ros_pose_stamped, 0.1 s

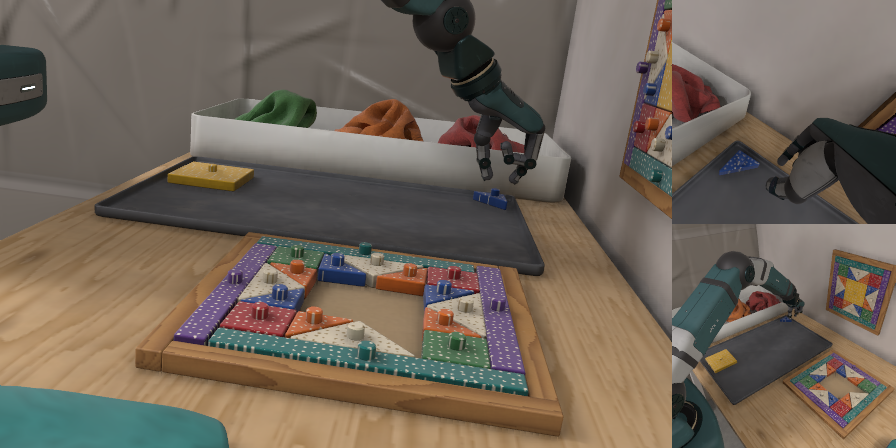R 740 295 855, -1 28 -96, 100 1 -1, 11, tips 15 28 124, 15 65 126, 6 43 74. Base. Camera 586 -661 1033, -7 96 -28, 99 10 9
pose: {position: {x: 0.7398, y: 0.2946, z: 0.8549}, orientation: {x: -0.697, y: -0.702, z: -0.099, w: 0.104}}
gripper: {position: 0.0111}
thumb: {thumb_x: 0.0151, thumb_y: 0.0282, thumb_z: 0.1244}
index: {index_x: 0.0153, index_y: 0.0653, index_z: 0.1259}
middle: {middle_x: 0.0062, middle_y: 0.0434, middle_z: 0.0738}
base: {forward: 0.0000, left: 0.0000, turn_left: 0.000}

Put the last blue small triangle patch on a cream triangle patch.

pose: {position: {x: 0.7458, y: 0.3433, z: 0.8438}, orientation: {x: -0.678, y: -0.720, z: -0.100, w: 0.106}}
gripper: {position: 0.0114}
thumb: {thumb_x: 0.0152, thumb_y: 0.0280, thumb_z: 0.1244}
index: {index_x: 0.0151, index_y: 0.0651, index_z: 0.1258}
middle: {middle_x: 0.0066, middle_y: 0.0436, middle_z: 0.0733}
base: {forward: 0.0002, left: 0.0000, turn_left: 0.000}
